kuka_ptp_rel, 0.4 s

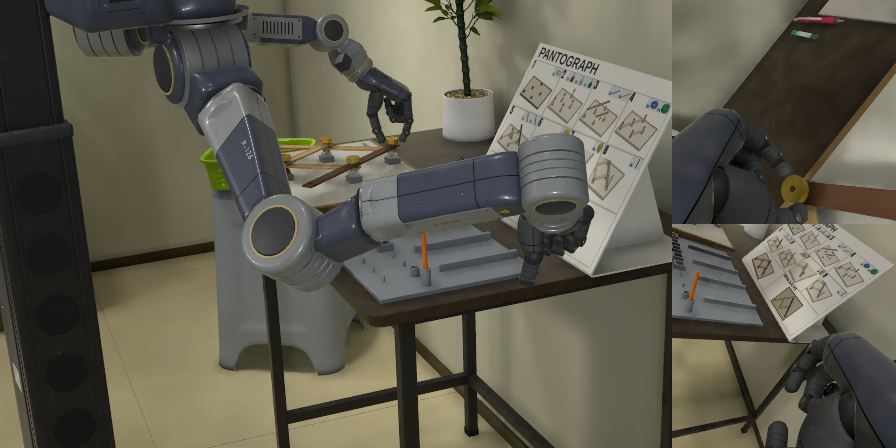R joints 87 59 -44 58 93 -109 -73, 359 -522 134, 6 30 -95, 70 67 26, 16, tips 18 25 107, 17 68 108, 6 43 74, -10 40 66, -22 39 60. L joints 51 80 -94 57 101 -46 -28, 641 334 69, 2 0 -100, -89 46 -1, 16, tips 14 -25 124, 16 -65 126, 7 -45 69, -10 -42 62, -22 -41 55. Torso joints 501. Base. Camera -366 -1539 629, 40 86 -33, 90 -44 -6

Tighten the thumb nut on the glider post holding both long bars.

R: GRIP(16.2)
L: GRIP(0.0)
L: SET_thumb({thumb_x -1.9, thumb_y -8.9, thumb_z -1.6})
L: SET_index({index_x 1.8, index_y 9.3, index_z -1.5})
